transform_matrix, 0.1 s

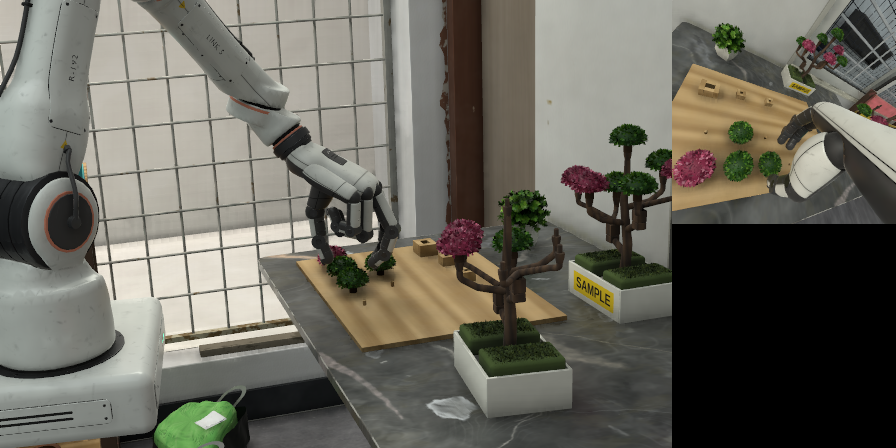R 487 300 75, 0 0 -100, 92 -39 0, 60, tips 21 26 177, 33 107 178, 9 107 178, -14 57 94, -30 55 85. Base. Camera 289 -1169 544, 11 96 -27, 99 -13 -6
matrix: 0.388 0.922 0.000 0.487 0.922 -0.388 -0.001 0.300 -0.001 0.000 -1.000 0.075; gripper: 0.060; thumb: 0.021 0.026 0.177; index: 0.033 0.107 0.178; middle: 0.009 0.107 0.178; ring: -0.014 0.057 0.094; little: -0.030 0.055 0.085
base: 0.000 0.000 0.000

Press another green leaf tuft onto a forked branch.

matrix: 0.388 0.922 0.000 0.487 0.922 -0.388 -0.001 0.301 -0.001 0.000 -1.000 0.075; middle: 0.009 0.108 0.178; little: -0.030 0.055 0.084
